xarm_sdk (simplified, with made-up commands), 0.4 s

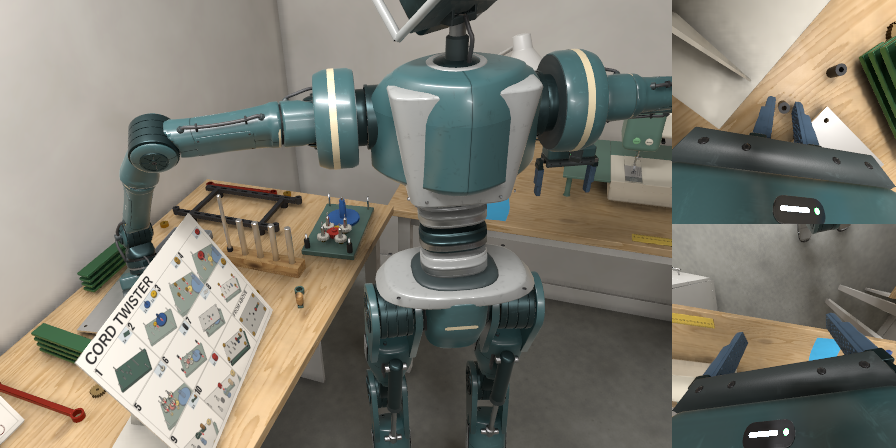R 273 -332 149, 0 0 -100, 0 100 0, 110. L 37 645 27, -36 -11 -93, -30 95 0, 24. Base. Camera -903 210 869, 84 2 -55, -3 -100 -7
right.set_servo_cartesian([273.2, -332.0, 149.3, 180.0, 0.1, 180.0])
right.set_gripper_position(850)
left.set_servo_cartesian([36.5, 644.5, 27.1, 179.8, -21.9, -162.4])
left.set_gripper_position(188)
base.move(0.0, 0.0, 0.0)

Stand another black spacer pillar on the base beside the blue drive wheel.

right.set_servo_cartesian([273.2, -332.1, 149.4, 180.0, 0.1, 180.0])
left.set_servo_cartesian([36.7, 645.2, 21.1, 180.1, -21.9, -162.5])
base.move(-0.2, 0.1, 0.0)
